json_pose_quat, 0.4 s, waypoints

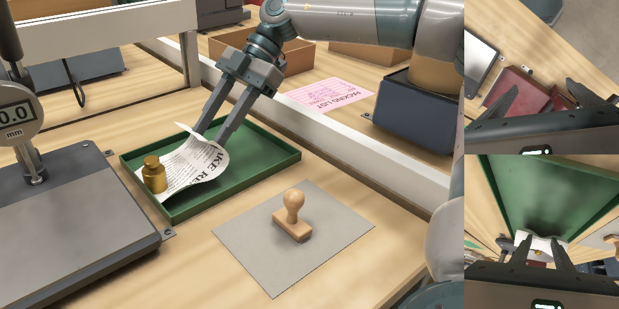R 364 -665 64, 48 50 -72, -75 66 -4, 50. L 677 -79 245, 0 0 -100, 0 100 0, 128. Camera 214 -121 409, 16 -81 -57, -98 -17 -3
{"right": {"position": [0.364, -0.665, 0.064], "rotation": [0.348, -0.392, 0.840, 0.137], "gripper": 0.050}, "left": {"position": [0.677, -0.079, 0.245], "rotation": [0.001, 0.001, -1.000, -0.001], "gripper": 0.128}}

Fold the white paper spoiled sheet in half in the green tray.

{"right": {"position": [0.368, -0.660, 0.062], "rotation": [0.349, -0.390, 0.841, 0.141]}, "left": {"position": [0.678, -0.079, 0.245]}}
